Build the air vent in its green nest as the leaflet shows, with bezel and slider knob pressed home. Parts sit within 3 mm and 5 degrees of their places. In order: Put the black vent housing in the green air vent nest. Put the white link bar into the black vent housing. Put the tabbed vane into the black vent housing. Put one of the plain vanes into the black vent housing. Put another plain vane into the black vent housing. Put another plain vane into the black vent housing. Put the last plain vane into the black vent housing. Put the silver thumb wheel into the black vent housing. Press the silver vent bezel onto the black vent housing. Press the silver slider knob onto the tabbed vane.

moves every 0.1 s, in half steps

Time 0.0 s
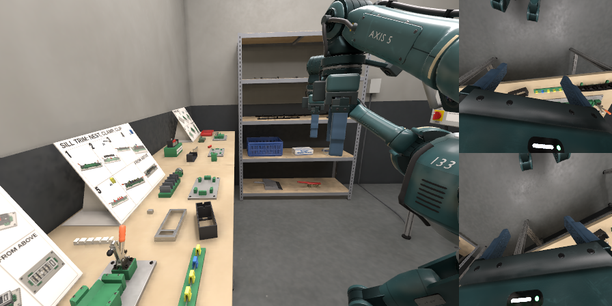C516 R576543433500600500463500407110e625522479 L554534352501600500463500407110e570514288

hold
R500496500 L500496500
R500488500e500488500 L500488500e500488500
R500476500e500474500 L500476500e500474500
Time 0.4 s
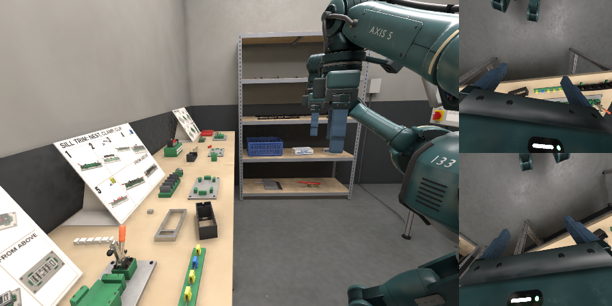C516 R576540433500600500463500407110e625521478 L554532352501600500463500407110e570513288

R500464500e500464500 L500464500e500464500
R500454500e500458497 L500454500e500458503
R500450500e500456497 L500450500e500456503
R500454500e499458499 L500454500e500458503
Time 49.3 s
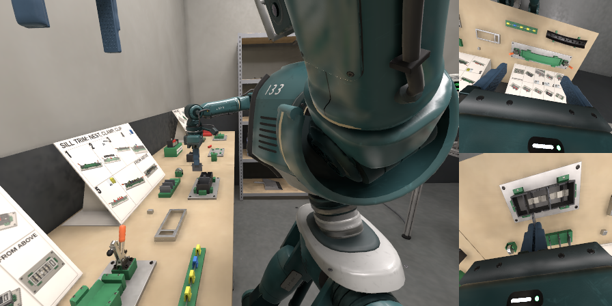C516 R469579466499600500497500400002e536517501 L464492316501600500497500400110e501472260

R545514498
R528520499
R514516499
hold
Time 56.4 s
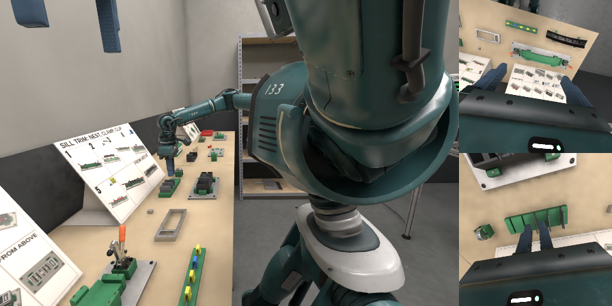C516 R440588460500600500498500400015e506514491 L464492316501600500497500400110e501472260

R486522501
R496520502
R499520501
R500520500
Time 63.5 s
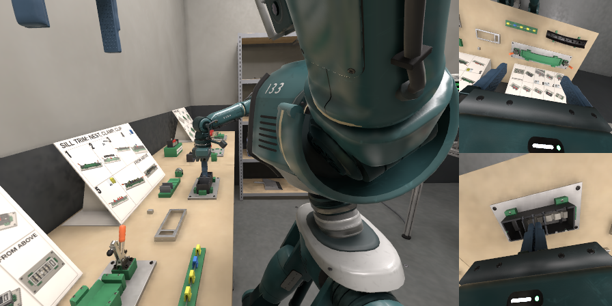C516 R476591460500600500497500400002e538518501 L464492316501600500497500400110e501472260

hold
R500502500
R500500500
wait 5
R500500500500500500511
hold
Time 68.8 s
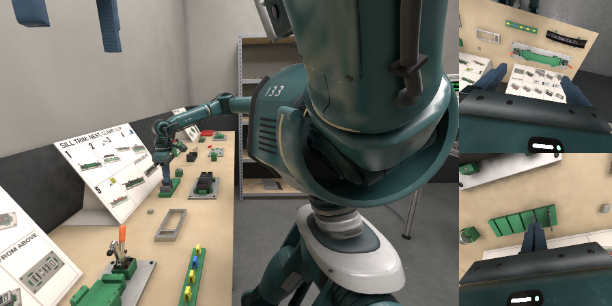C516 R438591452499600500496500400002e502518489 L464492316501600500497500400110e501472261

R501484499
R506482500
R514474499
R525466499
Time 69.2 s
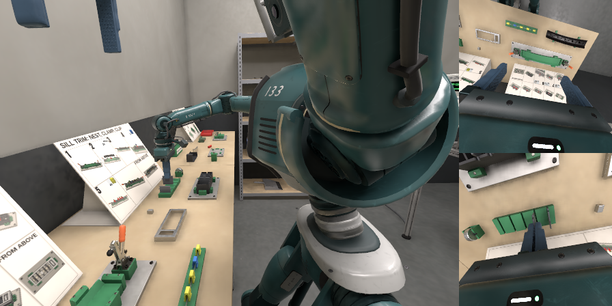C516 R440587452499600500497500400002e504517490 L464492316501600500497500400110e501472261

R538462500
R551470498
R561482496
R564488496
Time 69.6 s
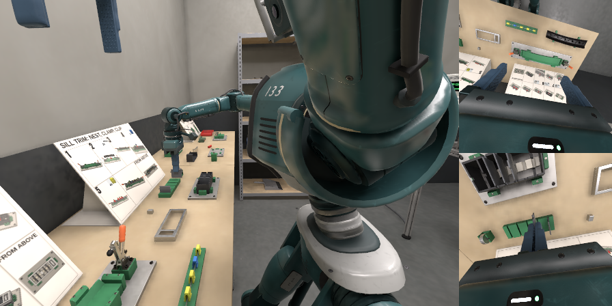C516 R451580452499600500497500400002e513516494 L464492316501600500497500400110e501472261

R565490497
R565496497
R565500497
R568504497
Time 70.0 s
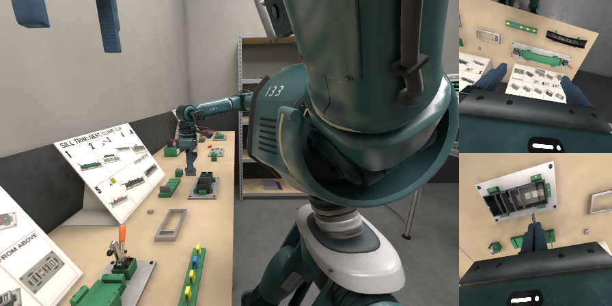C516 R465579451499600500497500400002e524517498 L464492316501600500497501400110e501472261

R564508498
R547516499
R525520499
R511514499
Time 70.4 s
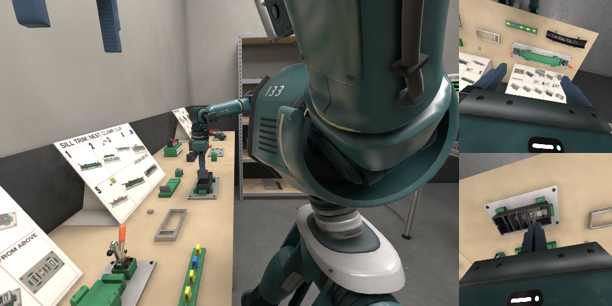C516 R476582451499600500496500400002e532518500 L464492316501600500497500400110e501472261

hold
R500500500500498500500
R500500500
hold
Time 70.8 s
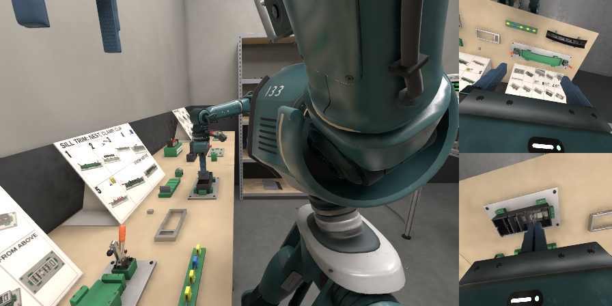C516 R476582451500600500497500400002e532518500 L464492316501600500497500400110e501472261

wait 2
R499502499
hold
R500502500
R500502500
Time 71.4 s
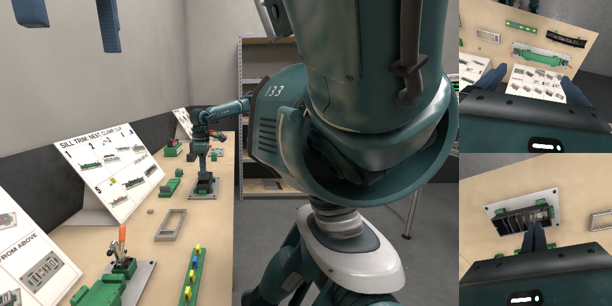C516 R476583450500600500497500400002e532518500 L464492316501600500497500400110e501472261

R500502500
R500502500
R500504500
hold
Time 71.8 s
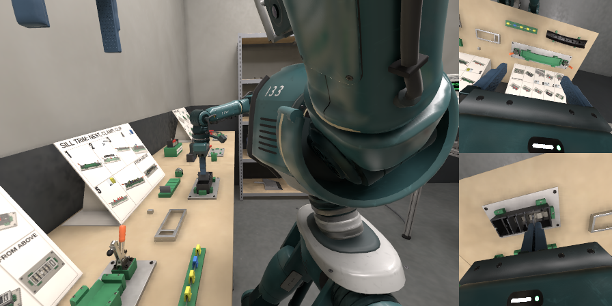C516 R476584450500600500497500400002e532519500 L464492316501600500497500400110e501472261

R500502500
R500502500
R500504500
R500506500
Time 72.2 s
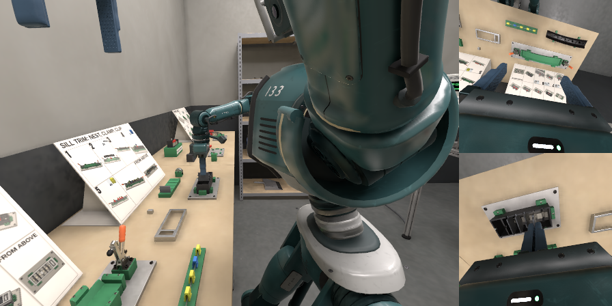C516 R476584450500600500497500400002e532519500 L464492316501600500497500400110e501472261

R500508500
R500510500
R500510500
R500510500
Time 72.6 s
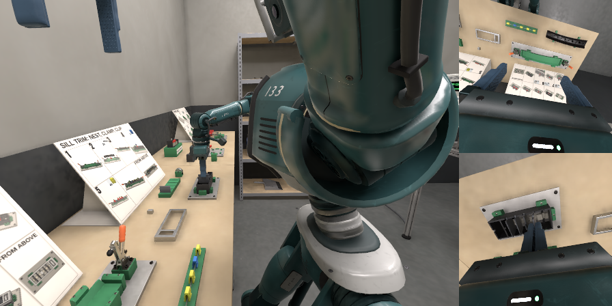C516 R476586450500600500497500400002e532519500 L464492316501600500497500400110e501472261

R500510500
R500510500
R500508500
R500508500
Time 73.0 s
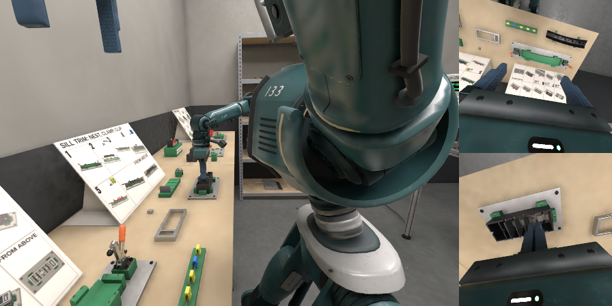C516 R476588450500600500497500400002e531519500 L464492316501600500497500400110e501472261

R500510500
R500508500
R500504500
R500502500
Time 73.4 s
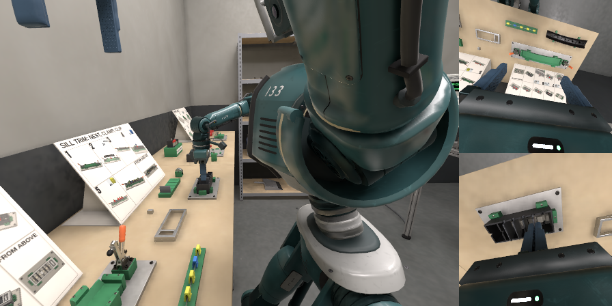C516 R476590450500600500497500400002e531519500 L464492316501600500497500400110e501472261

R500504500
R500504500
R500504500
R500504500
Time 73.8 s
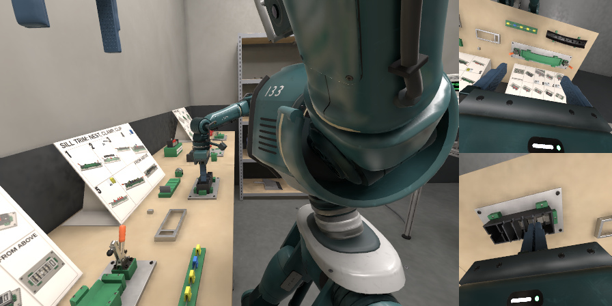C516 R476591450500600500497500400002e531520500 L464492316501600500497500400110e501472261

R500504500
R500504500
hold
hold
R500504500500500500515
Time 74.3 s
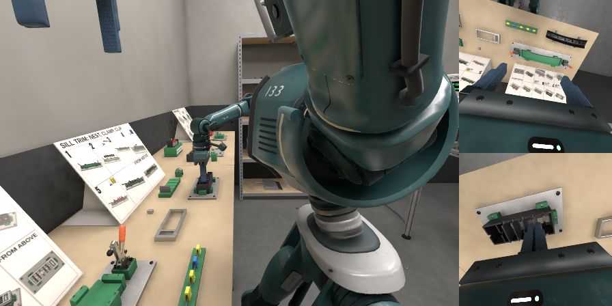C516 R476591450500600500497500400002e531520500 L464492316501600500497500400110e501472261

R500504500500500500510
hold
hold
R500498500
hold
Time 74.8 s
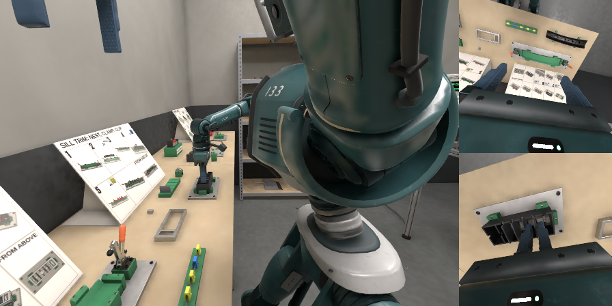C516 R476592450500600500497500400012e531520500 L464492316501600500497500400110e501472261

hold
hold
R500494500
R500488500
R500482500
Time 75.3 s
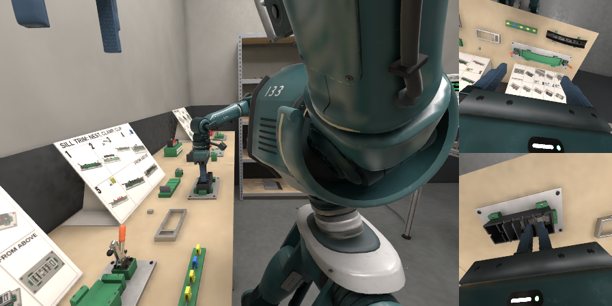C516 R476590450500600500497500400012e531520500 L464492316501600500497500400110e501472261

R500480500
R500482500
R497486500500500500503
R486488498
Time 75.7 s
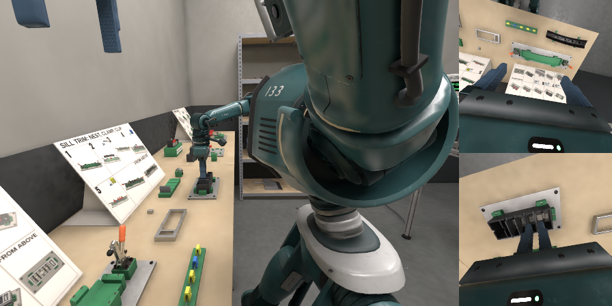C516 R476586451500600500497500400012e532519500 L464492316501600500497500400110e501472261

R470490494e467488494 Le501500499
R449492491
R434492489
R431498486
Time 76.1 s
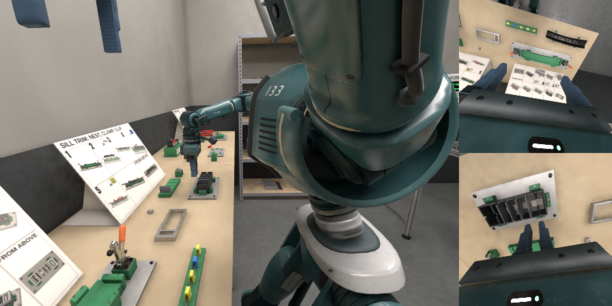C516 R465584449500600500497500400015e521517498 L464492316501600500497500400110e501472261

R430502485
R427504485
R429504486
R433510488
